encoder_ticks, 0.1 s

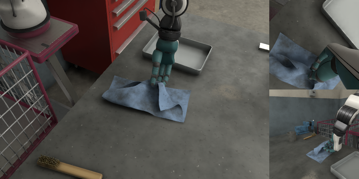R joints 57 44 -31 107 -4 33 -87, 245 -642 45, -85 -16 -50, 49 9 -87, 0, tips 17 38 125, 21 51 126, 4 52 125, -13 48 122. Camera -225 -827 578, 58 32 -75, 47 -88 0
2694,2546,1697,3267,2002,2426,1056,0,17,38,125,21,51,126,4,52,125,-13,48,122

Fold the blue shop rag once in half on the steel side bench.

2694,2546,1697,3268,2002,2426,1057,15,15,27,124,21,66,127,4,63,125,-14,67,122
